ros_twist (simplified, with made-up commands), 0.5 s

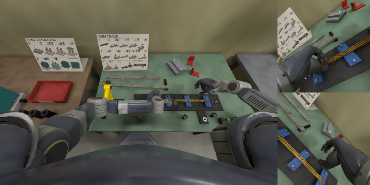R 442 -430 133, 0 0 -100, 97 26 0, 31, tips 15 24 124, 23 70 125, 6 70 125, -10 40 66, -21 39 60. L 402 -140 55, 5 -11 -99, -100 2 -5, 11, tips 15 -32 124, 23 -59 126, 6 -58 125, -10 -43 56, -22 -42 51. Base. Head 0 62. Camera 97 -3 746, 47 0 -88, 0 -100 0

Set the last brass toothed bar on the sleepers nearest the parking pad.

right_twist: {linear: {x: 0.000, y: 0.000, z: 0.000}, angular: {x: 0.00, y: 0.00, z: 0.00}}
right_gripper: {position: 0.032}
right_thumb: {thumb_x: 0.000, thumb_y: 0.000, thumb_z: 0.000}
right_index: {index_x: 0.000, index_y: 0.000, index_z: 0.000}
right_middle: {middle_x: 0.000, middle_y: 0.000, middle_z: 0.000}
right_ring: {ring_x: 0.000, ring_y: 0.000, ring_z: 0.000}
right_little: {little_x: 0.000, little_y: 0.000, little_z: 0.000}
left_twist: {linear: {x: 0.000, y: -0.001, z: -0.008}, angular: {x: -0.01, y: 0.00, z: -0.01}}
left_gripper: {position: 0.000}
left_thumb: {thumb_x: 0.000, thumb_y: 0.000, thumb_z: 0.000}
left_index: {index_x: 0.000, index_y: 0.000, index_z: 0.000}
left_middle: {middle_x: 0.000, middle_y: 0.000, middle_z: 0.000}
left_ring: {ring_x: 0.000, ring_y: 0.000, ring_z: 0.000}
left_little: {little_x: 0.000, little_y: 0.000, little_z: 0.000}
cmd_vel: {linear: {x: 0.000, y: 0.000}, angular: {z: 0.000}}
head: {pan: 0.00, tilt: 0.00}
